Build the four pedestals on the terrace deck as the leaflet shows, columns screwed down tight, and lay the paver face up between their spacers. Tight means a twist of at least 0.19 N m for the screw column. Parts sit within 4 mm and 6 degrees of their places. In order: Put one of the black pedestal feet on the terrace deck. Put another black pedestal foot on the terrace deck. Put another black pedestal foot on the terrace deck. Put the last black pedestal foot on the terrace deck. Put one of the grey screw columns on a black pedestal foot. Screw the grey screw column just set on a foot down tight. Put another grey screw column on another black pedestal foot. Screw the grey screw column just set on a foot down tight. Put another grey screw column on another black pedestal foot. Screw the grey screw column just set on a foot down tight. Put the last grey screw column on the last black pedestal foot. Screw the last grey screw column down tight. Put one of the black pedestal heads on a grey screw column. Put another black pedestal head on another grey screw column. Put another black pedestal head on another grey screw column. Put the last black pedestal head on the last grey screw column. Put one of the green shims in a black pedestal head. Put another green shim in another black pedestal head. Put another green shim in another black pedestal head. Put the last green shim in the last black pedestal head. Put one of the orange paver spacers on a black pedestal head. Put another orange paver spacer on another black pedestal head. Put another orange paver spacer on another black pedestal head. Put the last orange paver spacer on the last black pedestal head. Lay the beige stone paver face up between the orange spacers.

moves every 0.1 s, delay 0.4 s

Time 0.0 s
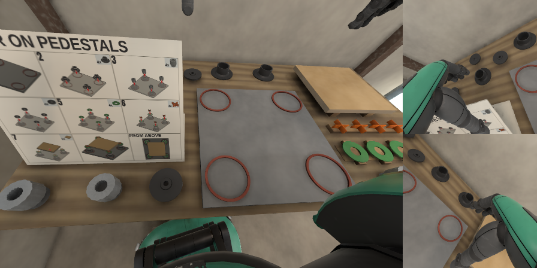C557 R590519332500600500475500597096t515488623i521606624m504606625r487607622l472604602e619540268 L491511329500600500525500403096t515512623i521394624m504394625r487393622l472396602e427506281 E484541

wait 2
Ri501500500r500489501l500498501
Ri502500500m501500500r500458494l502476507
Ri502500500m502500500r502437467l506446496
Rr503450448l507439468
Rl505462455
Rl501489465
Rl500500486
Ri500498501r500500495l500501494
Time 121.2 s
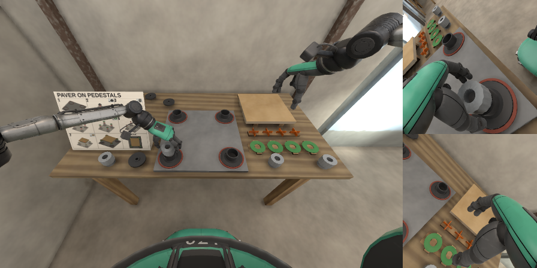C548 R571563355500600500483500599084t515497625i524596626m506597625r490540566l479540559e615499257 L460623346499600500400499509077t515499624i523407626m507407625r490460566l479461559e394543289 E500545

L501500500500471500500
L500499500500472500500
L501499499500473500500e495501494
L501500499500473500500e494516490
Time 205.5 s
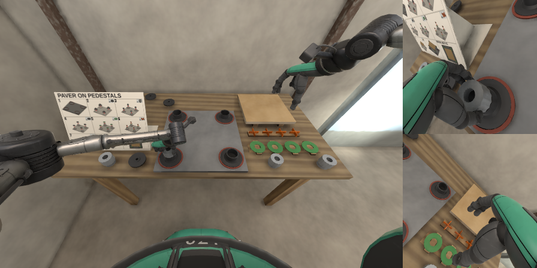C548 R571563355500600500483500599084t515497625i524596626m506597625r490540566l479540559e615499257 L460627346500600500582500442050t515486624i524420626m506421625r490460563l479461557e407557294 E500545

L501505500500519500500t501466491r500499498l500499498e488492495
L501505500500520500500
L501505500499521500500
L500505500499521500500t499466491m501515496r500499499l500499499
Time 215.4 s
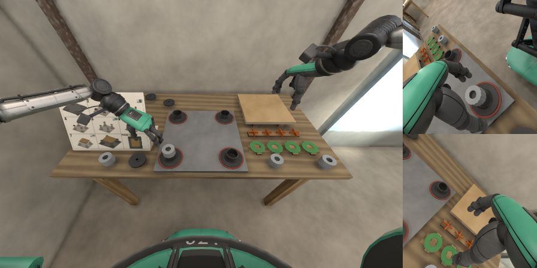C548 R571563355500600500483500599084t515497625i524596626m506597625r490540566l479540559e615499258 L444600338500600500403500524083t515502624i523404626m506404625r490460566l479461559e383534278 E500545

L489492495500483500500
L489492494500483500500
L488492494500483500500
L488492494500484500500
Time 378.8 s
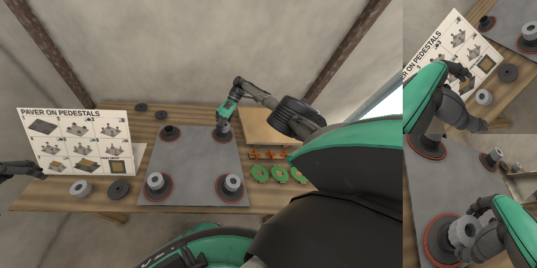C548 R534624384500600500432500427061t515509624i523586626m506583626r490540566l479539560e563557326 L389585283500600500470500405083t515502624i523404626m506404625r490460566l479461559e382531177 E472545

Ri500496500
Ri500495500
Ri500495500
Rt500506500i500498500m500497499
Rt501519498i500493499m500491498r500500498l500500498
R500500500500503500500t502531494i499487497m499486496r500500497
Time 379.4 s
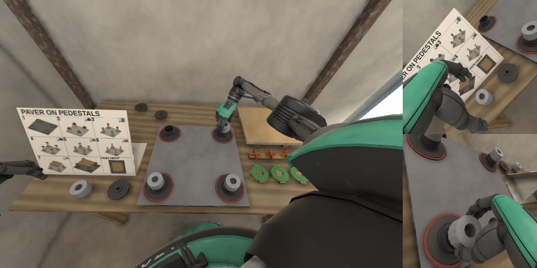C548 R534623384500600500432500427055t515509624i523579626m506579626r490540566l479539560e563557326 L389585283500600500470500405083t515502624i523404626m506404625r490460566l479461559e382531177 E472545

R500501500500506500500t502534493i499484497m499484496l501500497
R500502500500510500500t502535492i498482496m499482495r500500497
R500502500500513500500i498481496r500500497l501500497
R501502500500516500500t503534492
R501502500500518500500m500482495r500500497l500500498e525502490
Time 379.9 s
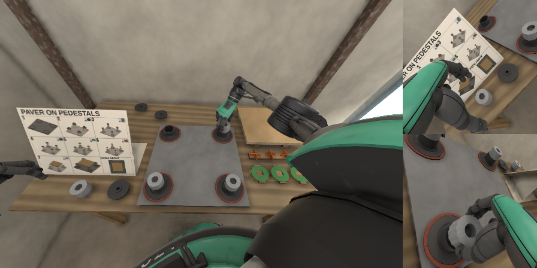C548 R534624384500600499430500429051t515512624i524577625m506578625r490540563l479539558e564557326 L389585283500600500470500405083t515502624i523404626m506404625r490460566l479461559e382531177 E472545

R501502500500519500500l500500498
R501502500500520500500
R501502500500520500500t504534492r500501498l500501498
R501502500500520500500
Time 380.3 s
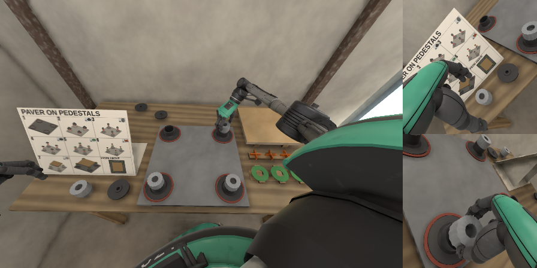C548 R534624384500600500417500444050t514512624i524577625m506577625r490540560l479539555e570559323 L389585283500600501470501405083t515502624i523404626m506404625r490460566l479461559e382531177 E472545

R501502500500519500500
R501502500500519501500r500501499l500501499
R501502500500520500500
R501502499500520500500
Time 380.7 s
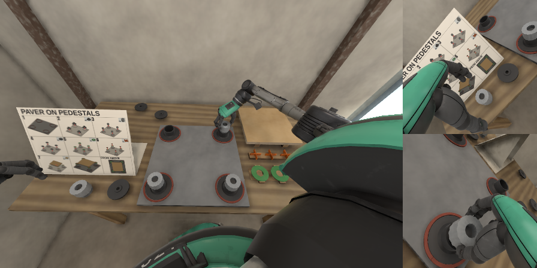C548 R534624384500600500405500470050t514512624i524577625m506578625r490541558l479540553e580559319 L389585283500600500470501405083t515502624i523404626m506404625r490460566l479461559e382531177 E472545

R501502499500519500500t505534492r499501499l500501499
R501502499500519500500
R501502499500520500500
R501502499500520500500
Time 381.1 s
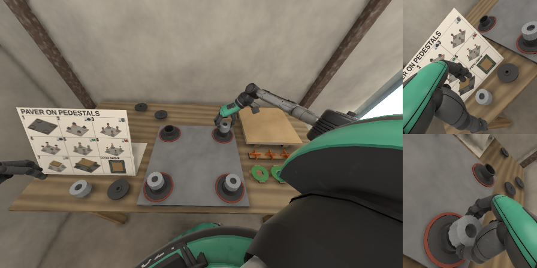C548 R534624384500600500400500498050t514512624i524577625m506578625r490542557l478541551e588559314 L389585283500600500470501405083t515502624i523404626m506404625r490460566l479461559e382531177 E472545

R501503499500519500500
R501503499500519500500
R501502499500519500500e510487495
R501502499500519500500
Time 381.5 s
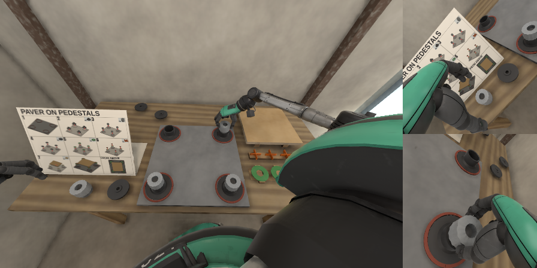C548 R534624384500600500403500526050t515512624i524577625m506578625r490542556l478542551e595556309 L389585283500600500470500405083t515502624i523404626m506404625r490460566l479461559e382531177 E472545

R501503499500520500500
R501503498500520500500
R501502498500519500500
R501503499499519500500
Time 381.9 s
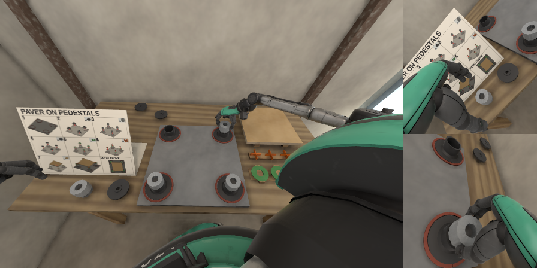C548 R534624384500600500414500552050t515512624i524577625m506578625r490542556l478542551e599551307 L389585283500600500470501405083t515502624i523404626m506404625r490460566l479461559e382531177 E472545

R501503499499520500500
R501502499500520500500
R501502498500519499500
R501503498500519499500
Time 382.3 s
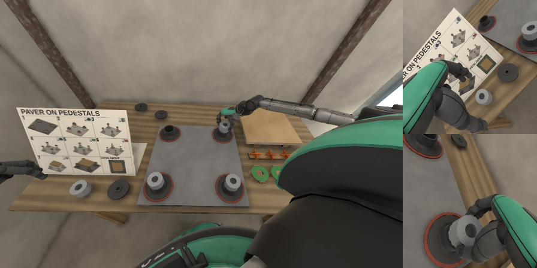C548 R534624384500600501432499574050t516512624i524577625m506578625r490542556l478542551e602548305 L389585283500600500470500405083t515502624i523404626m506404625r490460566l479461559e382531177 E472545

R501503498500520500500
R501503498499520500500
R501503498499519500500
R501503498499519499500
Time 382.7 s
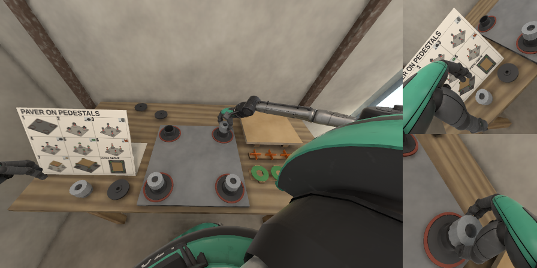C548 R534624384500600501456499590050t516513624i524577625m506578625r490542556l478542551e602548305 L389585283500600500470500405083t515502624i523404626m506404625r490460566l479461559e382531177 E472545

R501503498500520499500
R501503498500520499500
R501503498499520500500
R500503499499520500500
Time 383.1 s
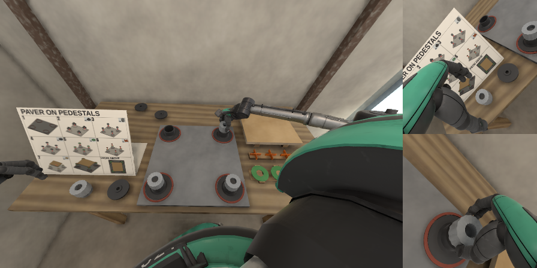C548 R534624384499600501482499598050t516513624i524577625m506578625r490542556l478542551e601551305 L389585283500600500470500405083t515502624i523404626m506404625r490460566l479461559e382531177 E472545

R500503499499519499500
R500503499499519499500
R500503499500520500500t501534492r500501500e487511506
R500503498500520500500
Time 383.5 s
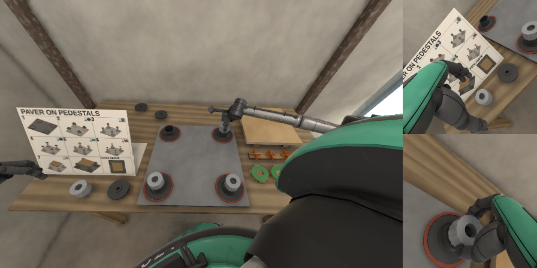C548 R534624384499600501511499599050t517513624i524577625m506577625r490542556l478542551e598556306 L389585283500600500470500405083t515502624i523404626m506404625r490460566l479461559e382531177 E472545

R500503498499519499500
R500503498499519499500
R500503498499520500500
R500502498499520500500
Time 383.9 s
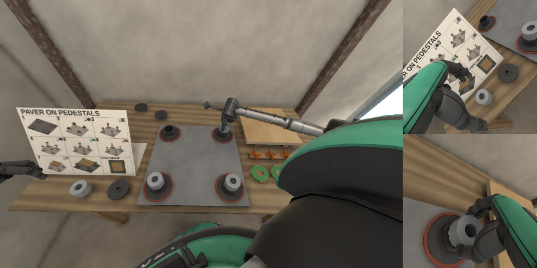C548 R534624384499600501539499592050t516513624i524577625m506577625r490543556l478542551e593561308 L389585283500600500470500405083t515502624i523404626m506404625r490460566l479461559e382531177 E472545

R499503498499519499500
R499503498499519499500
R499503498500519500500
R499503498500519500500
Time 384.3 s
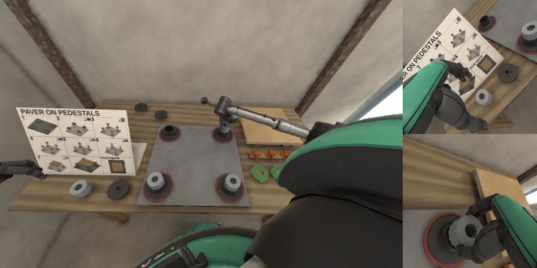C548 R535624384500600501563500578050t516513624i524577625m506578625r490543556l478542551e587566310 L389585283500600500470500405083t515502624i523404626m506404625r490460566l479461559e382531177 E472545

R499503498499518500500
R499503498499515500500
R499503498499512500500
R499503498499508500500
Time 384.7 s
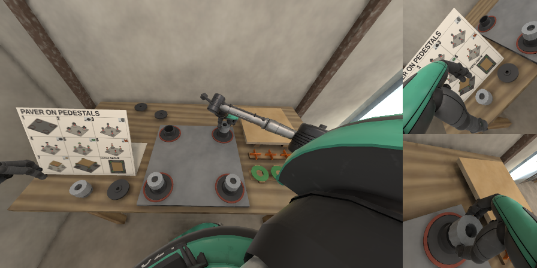C548 R534624384500600501582499558050t516513624i524577625m506578625r490543556l478542551e579570312 L389585283500600500470500405083t515502624i523404626m506404625r490460566l479461559e382531177 E472545

R499503498499504500500
hold
hold
R499502499t501517498i499491499m500491498
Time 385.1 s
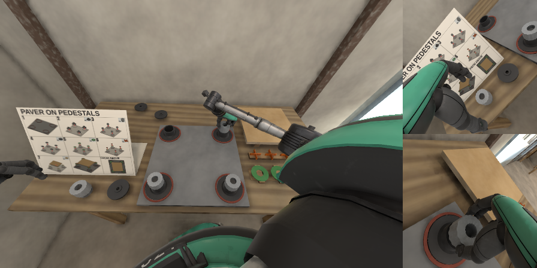C548 R535624384500600501592500540050t516513624i524577625m506578625r490543556l478542551e573572314 L389585283500600500470500405083t515502624i523404626m506404625r490460566l479461559e382531177 E472545

R499501499t500501500i500499500m500499500
Rt500499500i500501500m500501500
Rt500499500i500501500m500501500
R499500499t500499500i500502500m500502500
Rt500498500i500502500m500502500
R499499500t500493500i499508500m500508500r500498503l500498503
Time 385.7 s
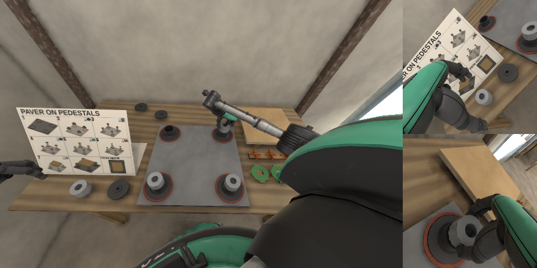C548 R535624384500600500593500538052t516511624i524578625m506579625r490543556l478542551e572572314 L389585283500600500470500405083t515502624i523404626m506404625r490460566l479461559e382531177 E472545

R500498500t500490500i499515500m500514500r500497504l500499503
Rt499492500i499511500m500510500r500498506l501498506
Rt499497500i500504500m500504500r500500504l501500504
Rr500500503l500500503
Rr500500502l500500502
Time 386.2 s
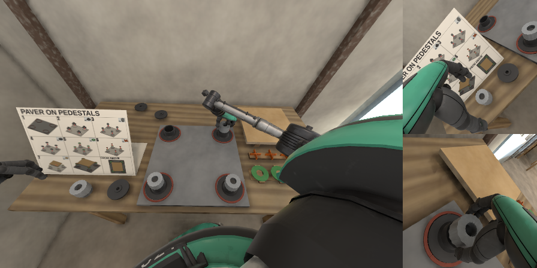C548 R534624384500600500593500538064t516506625i524585626m506585625r490542558l478541552e572572314 L389585283500600500470500405083t515502624i523404626m506404625r490460566l479461559e382531177 E472545

Rr500500502
R500500500500496500500r500500502
R500500499500491500500r500500502l501500501e509495499
R500500499500485500500
R500499500500479500500l500499501
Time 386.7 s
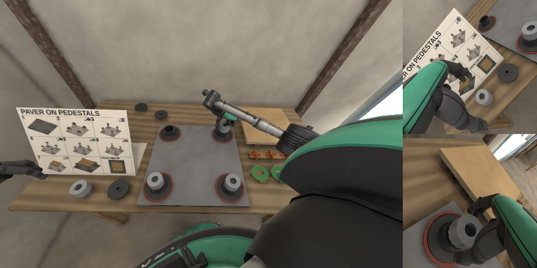C548 R534624384500600500593500538076t515501625i524593626m506593625r490540563l478540557e572572314 L389585283500600500470500405083t515502624i523404626m506404625r490460566l479461559e382531177 E472545

R500500499500473500500l500499501
R500500499500470500500
R500501499500469500500
R500500500500468501500
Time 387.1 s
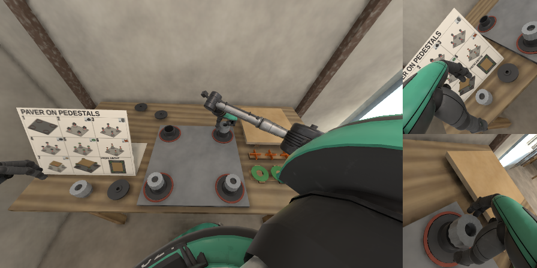C548 R534624384500600500587500549076t515501625i524592626m506592625r490540565l479540559e575571314 L389585283500600500470501405083t515502624i523404626m506404625r490460566l479461559e382531177 E472545

R500500500500468501500
R501499500500468501500e525476493
R501499500500468501500
R501499500500468501500
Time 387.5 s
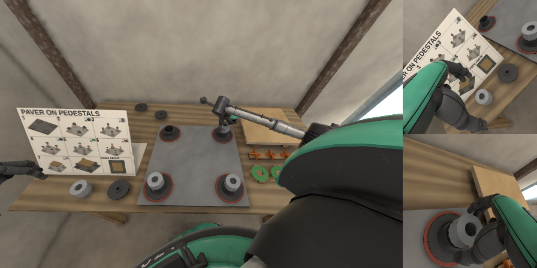C548 R534624384501600500559500581076t515501625i524592626m506592625r490540566l479539560e586566310 L389585283500600500470500405083t515502624i523404626m506404625r490460566l479461559e382531177 E472545

R500500500500468501500
R500500500500468501500
R501499501500469501500
R501499501500469500500
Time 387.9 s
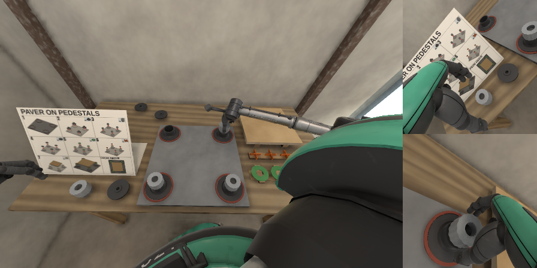C548 R534624384501600500515500599076t515501625i524592626m506592625r490540566l479539560e596557307 L389585283500600500470500405083t515502624i523404626m506404625r490460566l479461559e382531177 E472545

R501499501500468500500
R500499500500468501500
R501499501500469501500
R501499501500469501500
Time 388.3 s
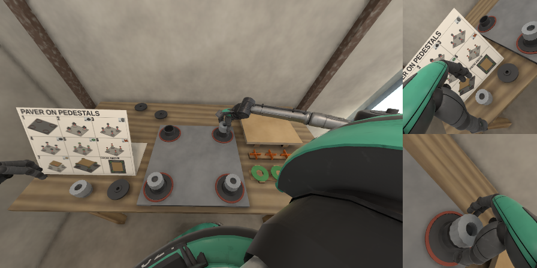C548 R534624383500600500469501595076t515501625i524592626m506592625r490540566l479539560e601550305 L389585283500600500470501405083t515502624i523404626m506404625r490460566l479461559e382531177 E472545

R500499501500468501500
R499500501500467501500
R499500501500467500500
R500500500500468500500
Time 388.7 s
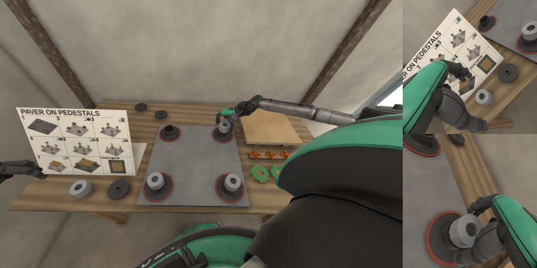C548 R534624383501600500429501571076t515501625i524592626m506592625r490540566l479539560e602548305 L389585283500600500470500405083t515502624i523404626m506404625r490460566l479461559e382531177 E472545

R500499500500468500500
R500499500500468500500
R500499500500468500500
R501500500500468499500
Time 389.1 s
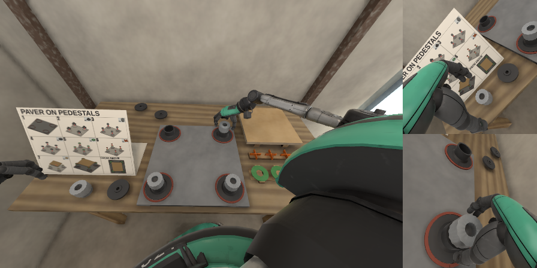C548 R534624384500600500405500530076t515501625i524592626m506592625r490540566l479539560e596554308 L389585283500600500470500405083t515502624i523404626m506404625r490460566l479461559e382531177 E472545

R500500500500468499500
R500500500500468499500
R500500500500471499500
R501500500500475499500
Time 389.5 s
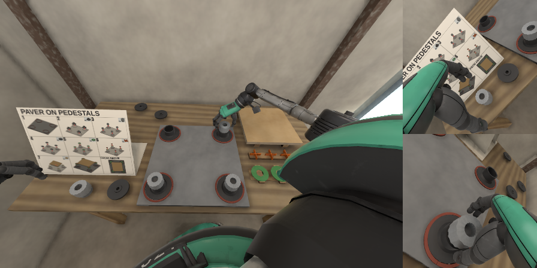C548 R534624384499600500401499484076t515501625i524592626m506592625r490540566l479539560e585559315 L389585283500600500470500405083t515502624i523404626m506404625r490460566l479461559e382531177 E472545

R501500500500482499500
R500500500500488499500
R501500500500494499500
hold
